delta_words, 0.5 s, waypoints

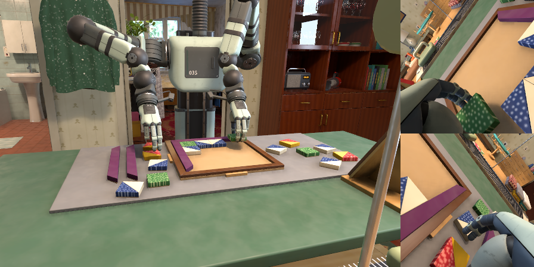R -132 245 739, 1 100 0, 29 0 -96, 59, tips 13 3 104, 20 75 105, 5 75 105, -9 34 55. L 124 245 823, 0 100 0, -21 0 98, 45, tips 13 -10 104, 21 -67 105, 6 -68 105, -8 -36 47. Base. Camera 297, 0 28 96, 100 -1 0

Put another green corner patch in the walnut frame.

R left 10 near 7 ccw 1 open 1t500500500i500500500m500500500r500500500 L left 6 away 3 ccw 2 close 15t501482497i498509499m500509498r500500500 B500500500
